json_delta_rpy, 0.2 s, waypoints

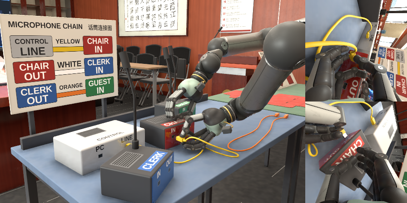R 651 261 875, 35 57 -74, 66 41 63, 1, tips 0 -9 144, 23 10 147, 0 10 147, -23 10 147. L 591 326 831, 72 57 -39, 31 23 92, 7, tips 0 2 138, 23 -26 146, 0 -23 147, -23 19 112. Base. Camera 304 1112 1135, 44 -87 -22, -89 -45 0

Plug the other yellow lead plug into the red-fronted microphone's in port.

{"right": {"position": {"x": 1.3, "y": 0.0, "z": -7.6}, "rotation": {"roll": -0.3, "pitch": 0.2, "yaw": 0.0}, "grip": 0.13, "thumb": {"thumb_x": 0.0, "thumb_y": -16.0, "thumb_z": 5.0}, "index": {"index_x": 0.0, "index_y": 0.3, "index_z": 0.1}, "middle": {"middle_x": 0.0, "middle_y": 0.2, "middle_z": 0.1}, "ring": {"ring_x": 0.0, "ring_y": 0.3, "ring_z": 0.1}}, "left": {"position": {"x": 3.5, "y": 1.6, "z": -0.1}, "rotation": {"roll": 0.0, "pitch": 0.0, "yaw": 0.4}, "grip": 0.00, "thumb": {"thumb_x": 0.0, "thumb_y": -4.2, "thumb_z": -2.4}, "index": {"index_x": 0.0, "index_y": 0.4, "index_z": -0.3}, "middle": {"middle_x": 0.0, "middle_y": 11.1, "middle_z": -3.8}, "ring": {"ring_x": 0.0, "ring_y": -0.3, "ring_z": -0.3}}, "base": {"forward": 0.0, "left": -0.1, "turn_left": 0.0}}
